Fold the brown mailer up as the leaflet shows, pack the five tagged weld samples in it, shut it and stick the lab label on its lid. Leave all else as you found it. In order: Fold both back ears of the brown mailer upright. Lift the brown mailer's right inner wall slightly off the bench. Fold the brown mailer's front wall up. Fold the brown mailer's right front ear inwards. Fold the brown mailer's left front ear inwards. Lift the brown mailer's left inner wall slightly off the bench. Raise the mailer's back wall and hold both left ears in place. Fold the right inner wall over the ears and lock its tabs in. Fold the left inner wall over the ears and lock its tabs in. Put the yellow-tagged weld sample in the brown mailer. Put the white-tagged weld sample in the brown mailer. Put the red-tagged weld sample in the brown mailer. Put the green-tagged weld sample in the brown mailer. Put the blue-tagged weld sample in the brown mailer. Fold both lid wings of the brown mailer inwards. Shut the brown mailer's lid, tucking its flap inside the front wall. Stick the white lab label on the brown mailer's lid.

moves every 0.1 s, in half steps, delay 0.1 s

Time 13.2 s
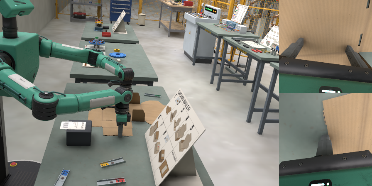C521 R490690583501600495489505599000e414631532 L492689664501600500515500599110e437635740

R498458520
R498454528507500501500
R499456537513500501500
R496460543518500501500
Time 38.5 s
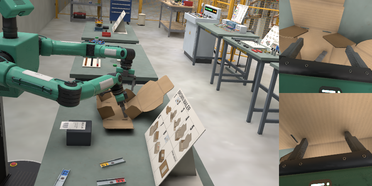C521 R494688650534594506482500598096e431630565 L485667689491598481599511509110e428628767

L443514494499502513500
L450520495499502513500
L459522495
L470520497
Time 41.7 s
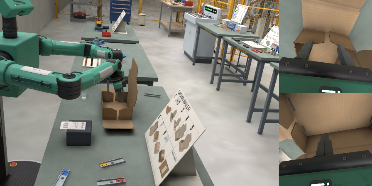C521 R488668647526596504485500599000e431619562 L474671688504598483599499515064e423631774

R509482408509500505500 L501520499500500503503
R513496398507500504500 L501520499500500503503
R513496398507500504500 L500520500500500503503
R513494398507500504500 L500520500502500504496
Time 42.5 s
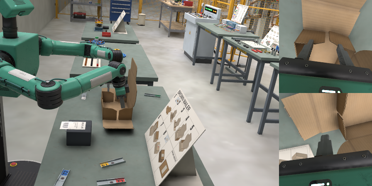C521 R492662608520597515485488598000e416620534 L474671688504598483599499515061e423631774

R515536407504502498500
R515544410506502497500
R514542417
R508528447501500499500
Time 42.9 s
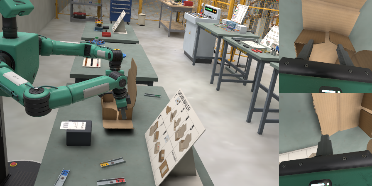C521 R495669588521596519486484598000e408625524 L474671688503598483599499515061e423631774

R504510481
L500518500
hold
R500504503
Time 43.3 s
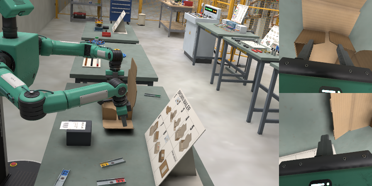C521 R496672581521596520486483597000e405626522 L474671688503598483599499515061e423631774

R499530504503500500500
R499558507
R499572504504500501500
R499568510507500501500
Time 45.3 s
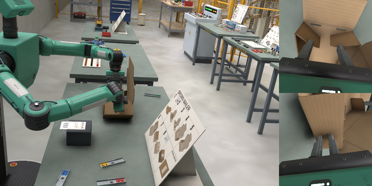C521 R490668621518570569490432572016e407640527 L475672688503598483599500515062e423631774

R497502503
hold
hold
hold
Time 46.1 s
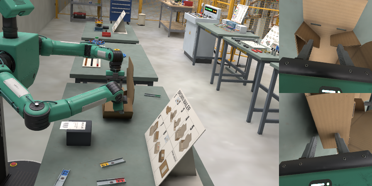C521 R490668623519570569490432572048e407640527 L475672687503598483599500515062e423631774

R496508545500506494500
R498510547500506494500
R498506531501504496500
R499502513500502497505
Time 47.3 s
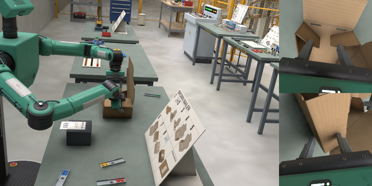C521 R489671633528570565489435575064e409641530 L475672687503598482599500515062e423631774

R495524526460510479496
R498532517447508478500
R498534511438504481492
R500530503440502485500
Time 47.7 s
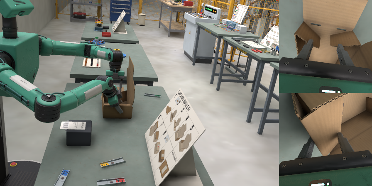C521 R488676638543581540486463592054e415635535 L475672688503598482599500515062e423631774

R500536497446502491490
R501546487455500496490
R503558479465500500471
R505566474473500502500
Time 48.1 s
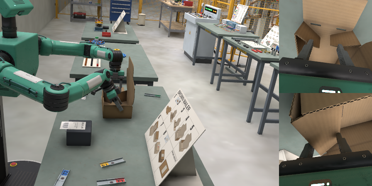C521 R488675639551584517485490598055e422627545 L475672688504598482599499515062e423631774

R504570469476500505460
R506570467478502507460
R506570467476502508460
R506570467
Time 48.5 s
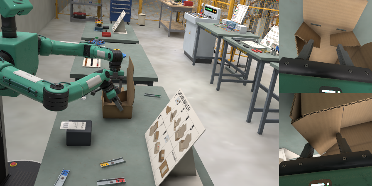C521 R488675639552584516484491598054e422627545 L474672688504598482599499516061e423632774

hold
R506570467479502508500
hold
hold
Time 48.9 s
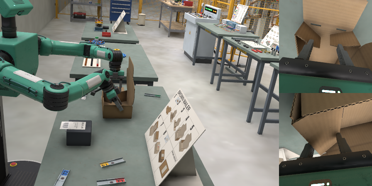C521 R488675639553583516484492598054e422627545 L474672688504598481599499516061e423632774

hold
hold
hold
hold
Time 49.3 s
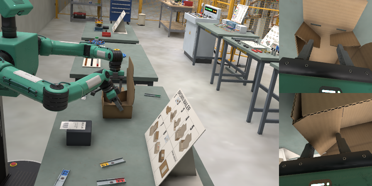C521 R488675639553583516484491598052e422628544 L474672688504598482599499516061e423632774

hold
hold
hold
hold
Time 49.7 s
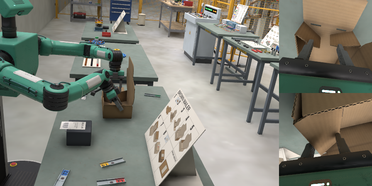C521 R488675638553583516484492598050e422627545 L474672688504598482599499516061e423632774

hold
hold
hold
hold
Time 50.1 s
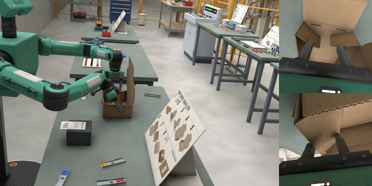C521 R488675638553584515484492598049e422627545 L474672688504598482599499516061e423632774

hold
hold
hold
hold
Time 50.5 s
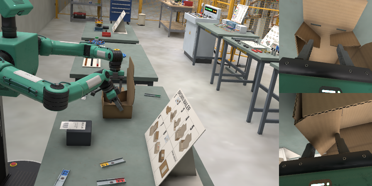C521 R488675638553584515484493598048e422627545 L474672688504598482599499516061e423632774

hold
R503548476486502506514
R502530486490502505500
R500510503496500502490
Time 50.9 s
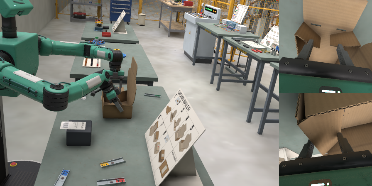C521 R488676637553584515484492598063e422627544 L474672688503598482599500515062e423632774

R500490508501500501493
R499484510513500507500
R496482516526500513511
R495486517532500513500
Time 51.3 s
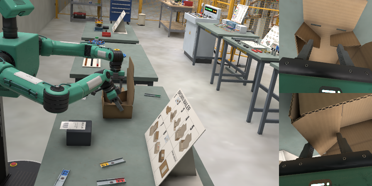C521 R488674639550584522485484598064e422628544 L475672687502598483599500515062e423631774

R496490516533498509506
R495492514521498503500
hold
hold
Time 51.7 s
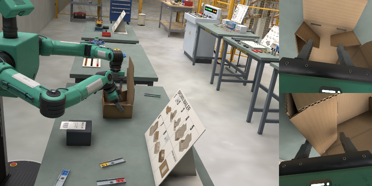C521 R488673640546582535486468594071e419631540 L475672688503598483599500515062e423631774

hold
R496502507493500499495
R497504506483500498488
R496502507487500499500
L499518499499500501504
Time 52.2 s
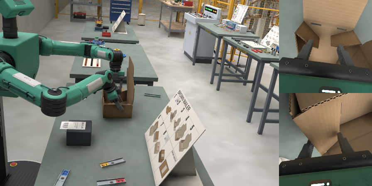C521 R488673640547583529486474596061e420630542 L475672688503599483599500515063e422631774

R496498507501498501500
hold
hold
R497498506
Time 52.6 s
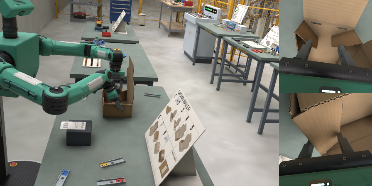C521 R488673641547584527486477596060e421629543 L475672688503598482599500514067e422631775

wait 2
R497502503489500498500
R497506503477500495496
R497504503481500496500
L499516501
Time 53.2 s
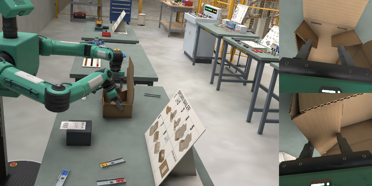C521 R488674640549585518486487598057e423627545 L475672688503598482599500514067e422631775

L499516507
L498514517501500501496
L497514524
L495512526501500501495
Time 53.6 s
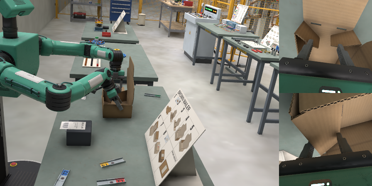C521 R488674640549586517486488598056e423627546 L475672689503598482599500514062e422631775

L498514526
L498514523
L496516516
hold
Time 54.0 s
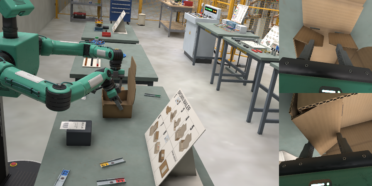C521 R488674641549586517486488598056e423627546 L474671693503598481599499514057e420631778

hold
hold
R498498509499500501504
R498498514
R499506510493500499500
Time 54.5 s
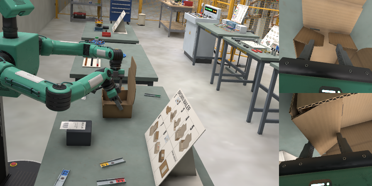C521 R488674641548586517486488598061e424627547 L474671694503598482599499514057e419631779

R500518500486502498493
R501526493483500498500
R502524489486500498500
R501514490492500500500
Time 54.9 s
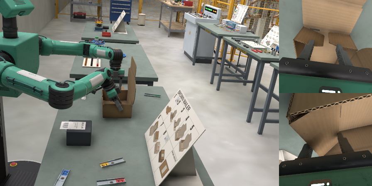C521 R488677642549586510486496599061e425626550 L474671694503598481599499514057e419631779

hold
hold
R500500500499500499490
hold
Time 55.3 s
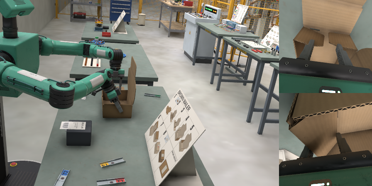C521 R488679641549587507486500599054e426626551 L474671694503598481599499514057e419631779

hold
hold
R500510497
R501518493500500500490
R501520487
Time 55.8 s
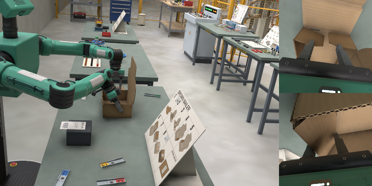C521 R488679640550586507486500599044e426626551 L474671694503598482599499514057e419631779

R499524486501500501490
R502520483500500500489 L499516501503500503500
R502516483500500500490
R502512483499500501485
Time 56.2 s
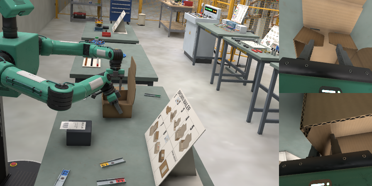C521 R488682638550586507486500599024e425628549 L474671694503598482599500514057e419631779

R501508487
R501506493
hold
hold
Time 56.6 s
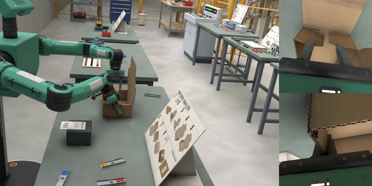C521 R488683637550586507486500599010e424628548 L474671694503598482599500514057e419631779

R501512493
R501520493
R501528493
R500534494
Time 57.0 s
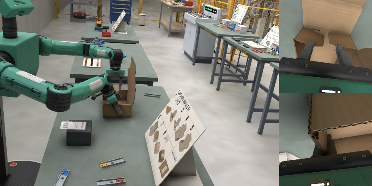C521 R489684636550586508486500599010e424629548 L474671694503598482599500514057e420631778

R500534494
R501538496
R503540494
R503540494500500497500
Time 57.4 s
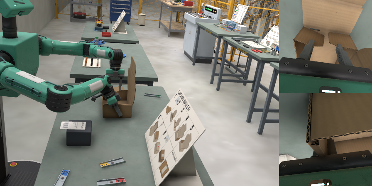C521 R488686636549587507486500599010e424630548 L474671694503598482599499514057e420631778

R503540494
hold
hold
R506530497 L505484507500492503460
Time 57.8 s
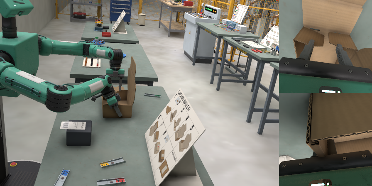C521 R488686636547588507486500599010e424630548 L474671694503598482599499515057e420631778

R506520497 L508452518500480503460
R506510497 L504442542496454502460e479474532
R506500497 L495458564492430503479e457478555
L489472580489418503500
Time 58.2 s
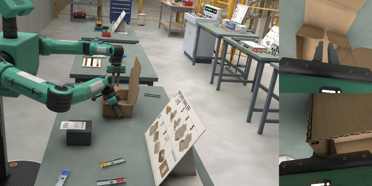C521 R488686636547588507486500599010e424629548 L475665698505598482595501530002e418628781

R504500498 L489480583489416503500
L491498587489416503500
L496516592489416503500
L501532593489416503500
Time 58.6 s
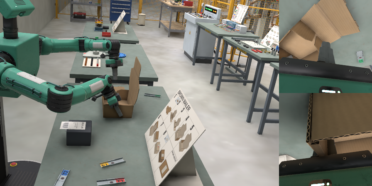C521 R489686636548587507486500599010e424630548 L474661715515597479561507579000e405627795

L502542595492420503500
L502548598492422503500e436504539
L502546595492426503500e442500533
L501528561494452500500e467498518
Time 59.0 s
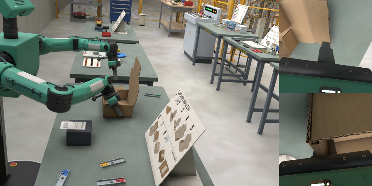C521 R489686636548587507486500599010e424629548 L474669736524596484507515599000e391628804

hold
L499500499500498500500
hold
L499502499
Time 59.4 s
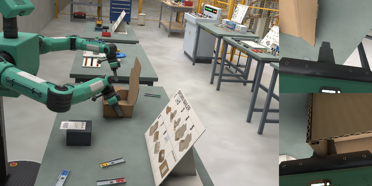C521 R489686636548587507486500599010e424629548 L475673744526595487486518597000e386628807

L500526494
L502556489497502500500
L501572487496502499500
L499570483491500498500
